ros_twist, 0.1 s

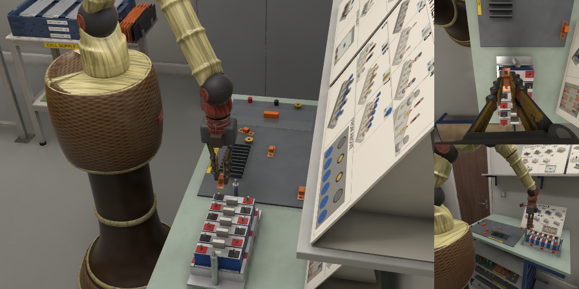R 489 -406 175, 0 1 -100, 100 -2 0, 15. Base. Camera 706 -1544 1136, -16 79 -59, 99 16 -4

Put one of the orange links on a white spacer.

twist: {linear: {x: -0.019, y: -0.038, z: -0.091}, angular: {x: 0.01, y: -0.01, z: -0.12}}
gripper: {position: 0.000}
cmd_vel: {linear: {x: 0.000, y: 0.000}, angular: {z: 0.00}}
